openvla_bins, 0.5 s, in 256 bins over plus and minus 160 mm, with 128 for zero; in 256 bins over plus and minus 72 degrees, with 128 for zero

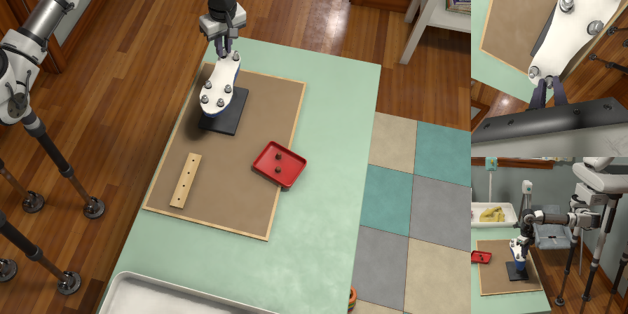R -32 -289 1182, -1 52 86, -86 43 -27, 15. Camera 1051, 0 -51 -86

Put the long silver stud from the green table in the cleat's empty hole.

128 125 124 128 128 128 0
